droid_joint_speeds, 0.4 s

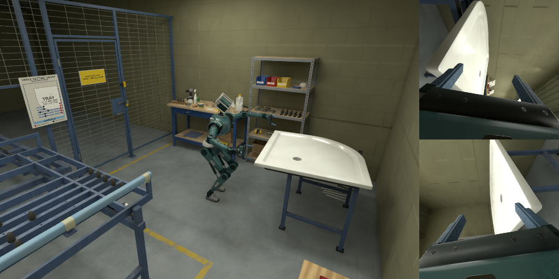R joints 85 76 -90 53 -1 53 -12, 590 -551 174, 85 51 -9, 1 -20 -98, 110. L joints 87 77 -92 56 -1 52 -12, 589 549 179, 86 -51 -9, -1 -20 98, 110. Torso joints 293. Base. Camera 1138 -2605 1141, -40 84 -37, 90 44 0

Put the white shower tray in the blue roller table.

[0.00, -0.01, 0.00, -0.01, 0.00, 0.00, 0.00, 0.00, 0.00, -0.01, 0.00, -0.01, 0.00, 0.00, 0.00, 0.00, 0.000, 0.085, -0.001, 0.006]
